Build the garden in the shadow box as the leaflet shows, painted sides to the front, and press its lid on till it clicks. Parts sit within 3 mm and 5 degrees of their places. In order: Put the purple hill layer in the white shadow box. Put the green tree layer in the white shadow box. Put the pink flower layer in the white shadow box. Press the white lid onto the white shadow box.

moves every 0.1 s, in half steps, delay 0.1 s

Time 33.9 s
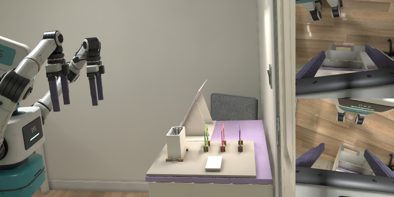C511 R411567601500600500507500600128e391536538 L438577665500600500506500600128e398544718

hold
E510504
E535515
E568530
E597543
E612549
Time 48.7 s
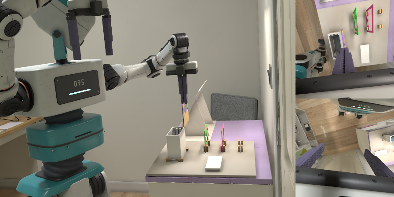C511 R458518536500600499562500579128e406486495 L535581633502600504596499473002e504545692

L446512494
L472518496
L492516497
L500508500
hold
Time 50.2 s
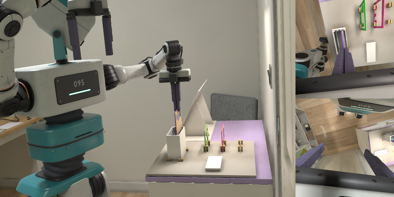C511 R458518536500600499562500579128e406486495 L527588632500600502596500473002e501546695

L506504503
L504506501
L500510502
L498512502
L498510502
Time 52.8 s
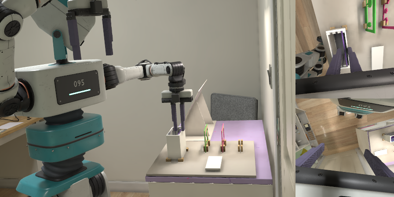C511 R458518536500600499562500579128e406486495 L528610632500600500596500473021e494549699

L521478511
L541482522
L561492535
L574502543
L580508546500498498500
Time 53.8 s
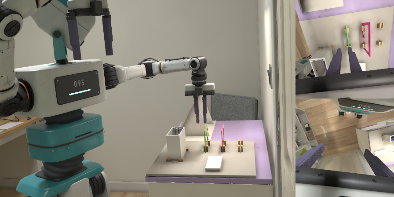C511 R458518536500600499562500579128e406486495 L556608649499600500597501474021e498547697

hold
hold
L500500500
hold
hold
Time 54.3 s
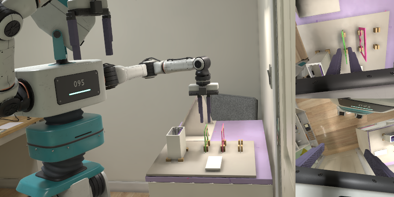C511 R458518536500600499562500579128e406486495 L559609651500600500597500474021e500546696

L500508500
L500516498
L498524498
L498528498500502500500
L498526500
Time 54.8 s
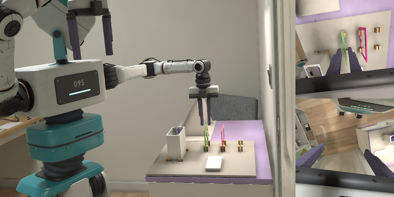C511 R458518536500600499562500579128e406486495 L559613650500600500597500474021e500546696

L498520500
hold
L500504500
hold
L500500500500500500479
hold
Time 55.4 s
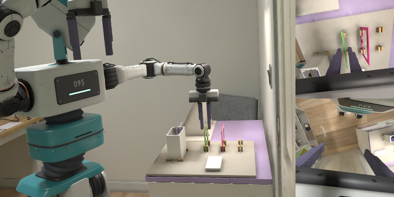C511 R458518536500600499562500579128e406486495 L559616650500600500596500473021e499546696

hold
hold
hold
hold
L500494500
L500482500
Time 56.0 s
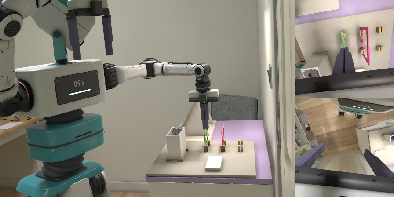C511 R458518536500600499562500579128e406486495 L559616650500600500596500473002e499546696

L500462500
L502438500
L500424498
L498420498
L498432498
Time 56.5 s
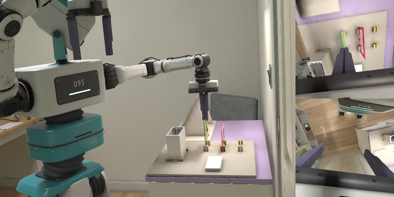C511 R458518536500600499562500579128e406486495 L559603650501600500596499473002e500546696

L500454500
L502476500
L500490500
hold
L500500500
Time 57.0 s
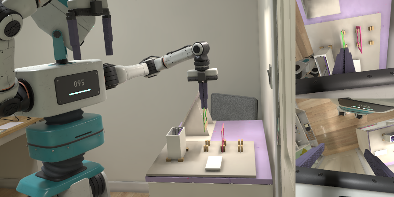C511 R458518536500600499562500579128e406486495 L559592650500600500596500473002e502545694

hold
L500494500
L500482500
L489462494
L470444485502500500500
L445448474
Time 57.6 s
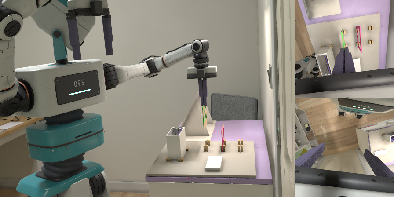C511 R458518536500600499562500579128e406486495 L558588650500600500596500473002e502545694

L421472462504500501500
L405492456504500501500
L400500453
L405504458502500502500
L416506463502500502500
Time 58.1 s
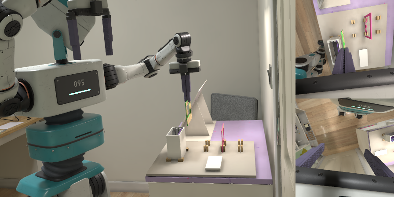C511 R458518536500600499562501579128e406486495 L537581639502600503596499473002e500545695

L439512473
L468520483
L489520494500500502500
hold
hold
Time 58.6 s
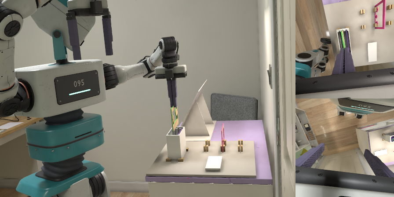C511 R458518536500600499562500579128e406486495 L524584634502600504596500473002e499545696

hold
L498508498
L498516498
L498516498
L500512498
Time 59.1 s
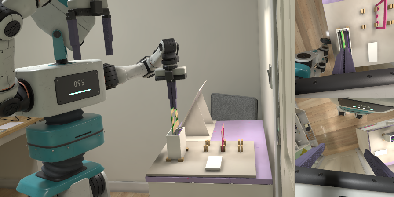C511 R458518536500600499562500579128e406486495 L523586633501600504596500473002e499545696

L499506496
L499502492
L501502496496500501500
L501504504490500502500
L501504506
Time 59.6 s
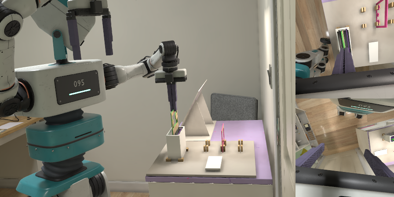C511 R458518536500600499562500579128e406486495 L523588632501600504596500473002e499545697

L501502504496500501500
L502506502
L500510500
L500512500
L500510500
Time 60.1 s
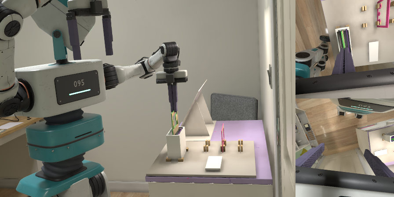C511 R458518536500600499562500579128e406486495 L524590634500600500596500473002e495546699

L500506500
hold
hold
L498512500
L498528500
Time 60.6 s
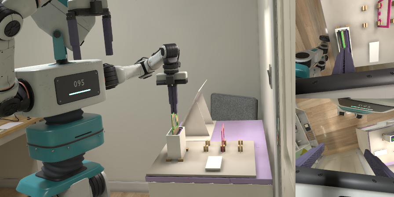C511 R458518536500600499562500579128e406486495 L524591634500600500596500473002e495546699

L500544500
L500556498500500500500
L500562498
L500562500
L500550500
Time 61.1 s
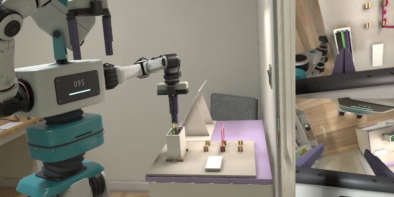C511 R458518536500600499562500579128e406486495 L524604633500600500596500473002e492546701

L500534500500500500519
L500516500
hold
L500500500
hold
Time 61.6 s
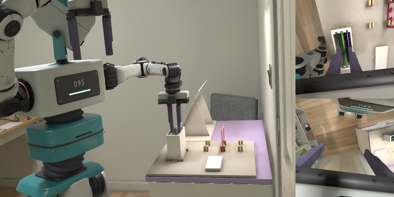C511 R458518536500600499562500579128e406486495 L524612634500600500596500473021e491545701

hold
L500488500
L504474501
L529472506
L559478513
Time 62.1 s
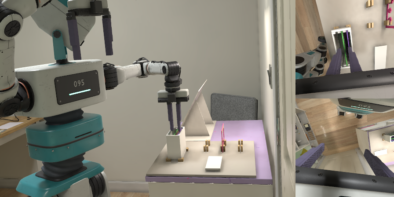C511 R458518536500600499562500579128e406486495 L524609634500600500596500473021e491545701

L584490517
L598500521
L604506523500498498500
L606506524
L606506524
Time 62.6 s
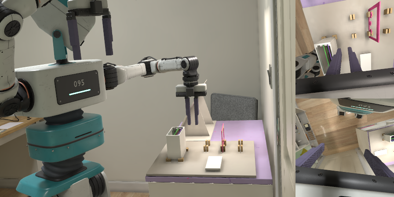C511 R458518536500600499562500579128e406486495 L546607638499600500597501474021e499545696

L604508523
L596506522
L584504519
L563504513
L539504510
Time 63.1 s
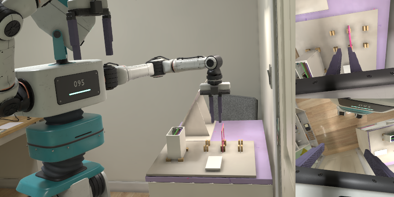C511 R458518536500600499562500579128e406486495 L573608644499600500597501474021e511545686

L519502505
hold
hold
hold
L498508500
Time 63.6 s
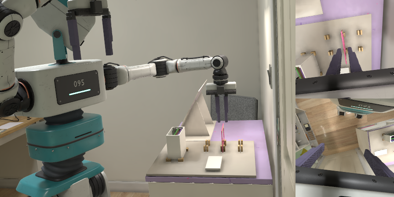C511 R458518536500600499562500579128e406486495 L578609646500600500597500474021e513545683

L496518499
L496528499
L496532497
L496528497
L498522498
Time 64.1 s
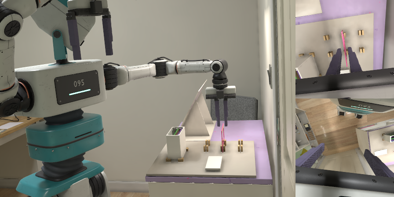C511 R458518536500600499562500579128e406486495 L577614645500600500597500474021e513546684

L498512500
hold
hold
L500500500500500500479
hold
hold
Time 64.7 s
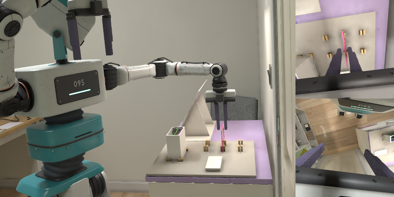C511 R458518536500600499562500579128e406486495 L577617645500600500597500474021e513546684

hold
hold
hold
L500498500
L500488502
L500474502
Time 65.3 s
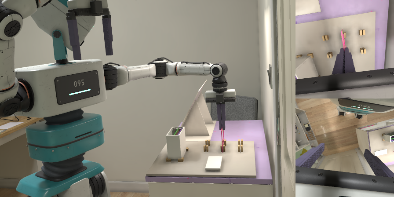C511 R458518536500600499562500579128e406486495 L577617645500600500597500474002e513546684

L500448500
L500428500
L500420500
L500424500
L500442500
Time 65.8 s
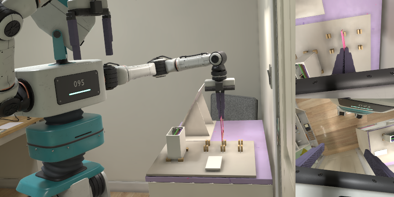C511 R458518536500600499562500579128e406486495 L577602645500600500597500474002e513545684

L500464500
L500484500
hold
hold
L500490500
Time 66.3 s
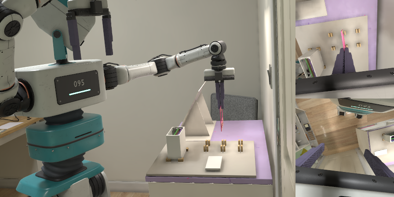C511 R458518536500600499562500579128e406486495 L577593645500600500597500474002e514543682

L496476497
L484454496
L465442493
L435454488502502500500
L410476483
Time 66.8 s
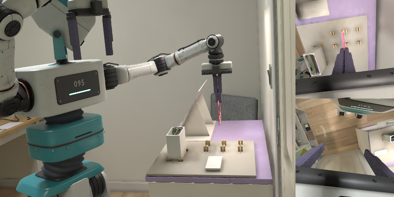C511 R458518536500600499562500579128e406486495 L573584644501600500597499474002e514542683

L398494481502500502500
L398502481502500502500
L398504479502500502500
L396502479
L396502479502500502500
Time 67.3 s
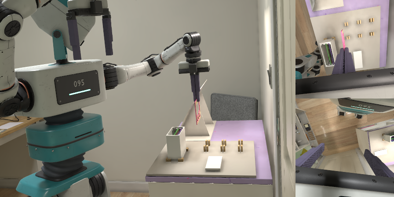C511 R458518536500600500562500579128e406486495 L547581639502600503596498473002e504543692

L398502479
L412504483501500504500
L429508485
L455516489
L479520495500500502500
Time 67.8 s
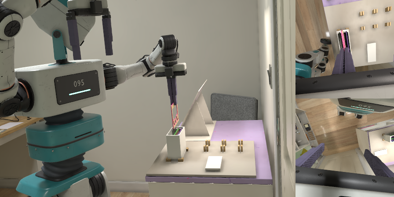C511 R458518536500600499562500579128e406486495 L522582634502600505596499473002e498544697

L494514499
L500506500
hold
hold
L500508500
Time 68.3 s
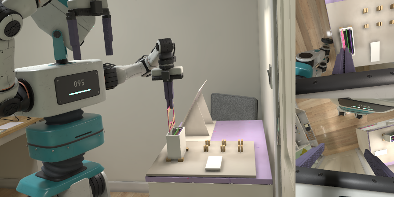C511 R458518536500600499562500579128e406486495 L520585634501600505596500473002e497544698

L500516502
L500516502
L500512500
L501506494
L499502492
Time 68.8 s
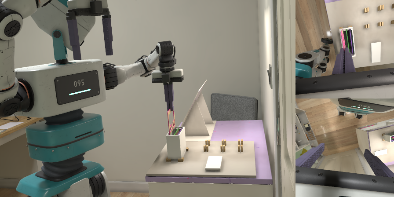C511 R458518536500600499562500579128e406486495 L520588634501600504596500473002e496544698

L500502498496500501500e495508503
L501504504490500502500
L499504508
L495502505
L495506503
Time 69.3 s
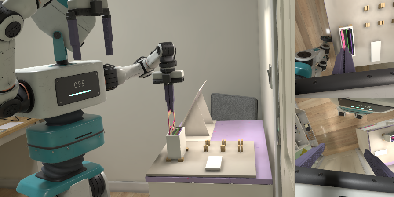C511 R458518536500600499562500579128e406486495 L520589634500600500596500474002e493545700

L500510502
L502512502
L502510500
hold
hold
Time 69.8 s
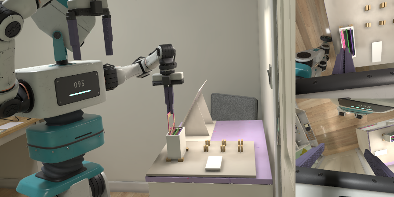C511 R458518536500600499562500579128e406486495 L520591635500600500596500473002e492545701

L500500500
hold
L500502500
L500512500
L500524500
L500540500
L498552500
